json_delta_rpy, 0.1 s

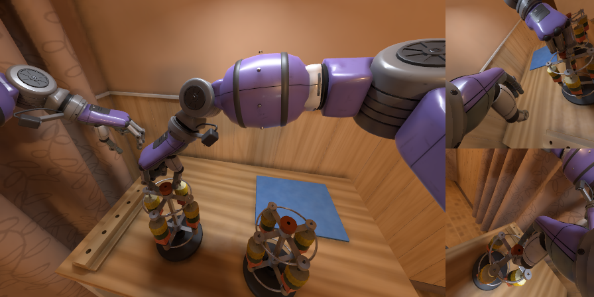R 385 136 236, 0 0 -100, -24 97 0, 13, tips 15 28 124, 15 68 125, 7 45 63, -10 42 56. L 513 276 262, 13 -10 -99, -36 92 -14, 39, tips 15 -20 124, 24 -74 125, 7 -74 125, -10 -40 66. Base. Camera 118 0 530, 82 0 -57, 0 -100 0

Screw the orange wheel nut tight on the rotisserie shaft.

{"right": {"rotation": {"roll": 0.0, "pitch": 0.0, "yaw": -0.7}, "grip": 0.00}}
